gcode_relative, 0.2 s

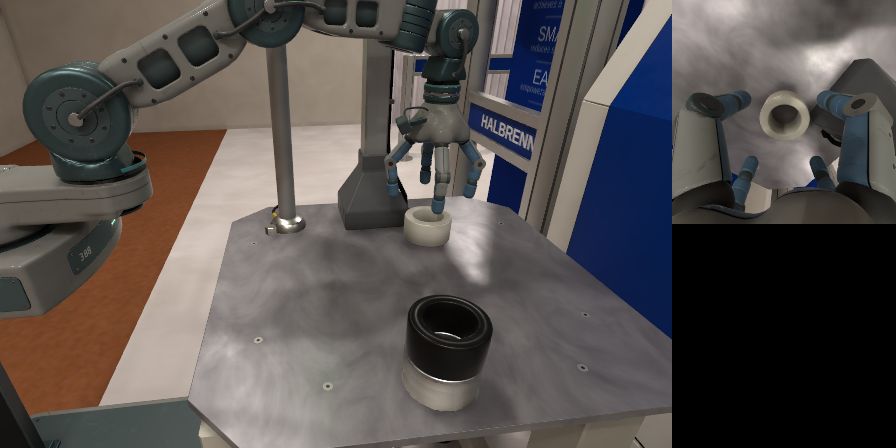R 740 98 101, 0 0 -100, 18 98 0, 118, tips 0 -69 158, 69 0 158, 0 69 157, -69 0 157. Camera 477 -564 380, 11 88 -45, 99 -13 -1

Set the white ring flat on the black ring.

G91 G1 X0.7 Y1.8 Z-10.6 A0.0 B0.0 C0.0 S118.0
